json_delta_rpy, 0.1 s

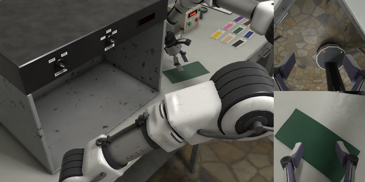R 285 -668 911, -51 20 -84, 49 86 -9, 69. L 680 247 1120, 0 0 -100, 0 -100 0, 96. Camera 595 554 1800, -4 -75 -66, -100 5 1

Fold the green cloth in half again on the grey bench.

{"right": {"position": {"x": -3.1, "y": -1.2, "z": -1.1}, "rotation": {"roll": -0.2, "pitch": 0.4, "yaw": 3.8}, "grip": 0.68}}
